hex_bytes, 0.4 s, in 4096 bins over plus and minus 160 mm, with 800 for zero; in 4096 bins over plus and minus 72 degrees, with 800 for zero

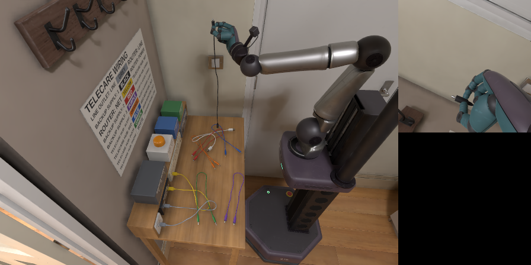R 27 350 887, -87 -28 40, 41 0 91, 1, tips 18 35 106, 19 56 108, 7 45 63, -10 43 55, -22 42 50. Base. Camera 1845, -5 73 68, 100 6 0

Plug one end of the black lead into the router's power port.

800800800800800800FFF800800800800800800800800800800800800800800800800800800
